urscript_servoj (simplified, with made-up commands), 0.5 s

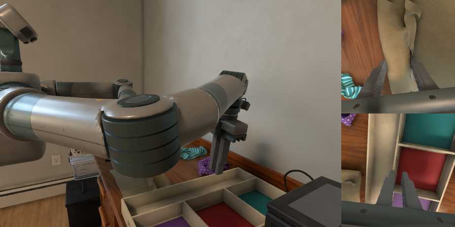R joints 91 67 -81 94 -82 97 -149, 580 -470 150, 0 14 -99, -6 -99 -14, 16. L joints 94 -8 -104 107 65 -85 26, 504 -166 29, 43 -2 -90, -90 4 -43, 54. Torso joints 580. Base. Camera 158 -876 423, 52 84 -18, 85 -52 2
right: servoj([1.5966, 1.1747, -1.4057, 1.6373, -1.4284, 1.6918, -2.5942])
right: rq_move(223)
left: servoj([1.6339, -0.1335, -1.8236, 1.8601, 1.1356, -1.4828, 0.4500])
left: rq_move(148)
set_torso([0.580])
set_base([0.000, 0.000, 0.0000])

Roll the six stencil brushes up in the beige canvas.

left: servoj([1.6512, -0.1728, -1.8841, 1.9223, 0.9915, -1.5489, 0.5746])
left: rq_move(154)
